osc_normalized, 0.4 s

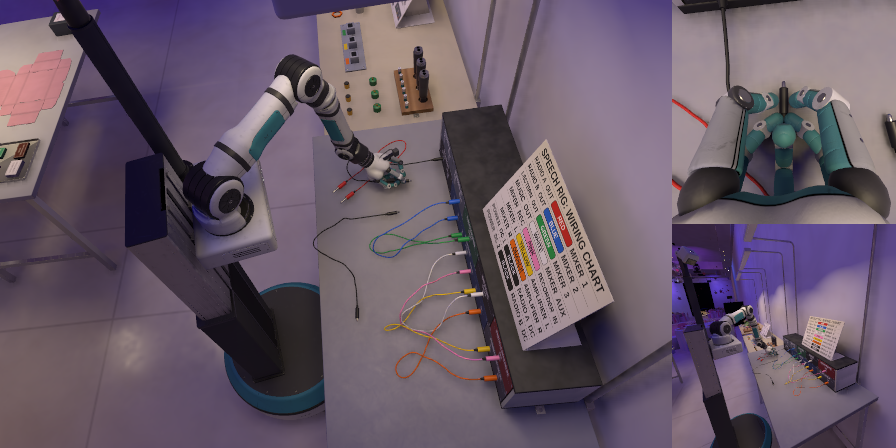R 605 227 864, 63 -21 -75, -76 -37 -54, 20, tips 0 -24 147, 23 -8 147, 4 8 143, 12 -17 93, -9 -1 143. Base. Camera 301 -763 2225, 3 54 -84, 96 -24 -13

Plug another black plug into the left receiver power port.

[-0.002, -0.003, 0.038, 0.000, 0.000, 0.000, 0.78, 0.000, 0.000, 0.000, 0.000, 0.000, 0.000, 0.000, 0.000, 0.000, 0.000, 0.000, 0.000, 0.000, 0.000, 0.000, 0.000, 0.000, 0.000]
